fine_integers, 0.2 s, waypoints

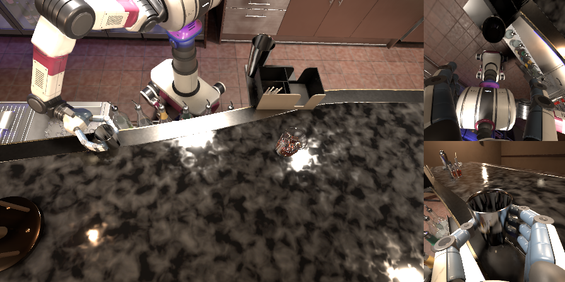R 326 -642 45, 94 24 -26, 25 -97 0, 48, tips 0 -37 145, 23 30 146, 0 30 146, -23 29 146. L 389 -21 366, 0 0 -100, 0 -100 0, 126, tips 0 76 145, 23 -74 147, 0 -74 147, -23 -74 147. Camera 760 -663 744, -23 34 -91, 74 67 7
32630,-64208,4480,-23559,-3009,-18122,4848,0,-3667,14461,2303,3026,14636,0,2951,14643,-2303,2867,14622,38863,-2075,36568,31412,-7,4,12610,0,7575,14486,2303,-7405,14655,0,-7405,14655,-2303,-7405,14655

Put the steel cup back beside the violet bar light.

32633,-64212,4382,-23576,-3012,-18119,4945,0,-3767,14461,2303,3226,14636,0,3151,14643,-2303,3066,14622,38881,-2105,36570,31411,-7,6,12610,0,7575,14486,2303,-7405,14655,0,-7405,14655,-2303,-7405,14655
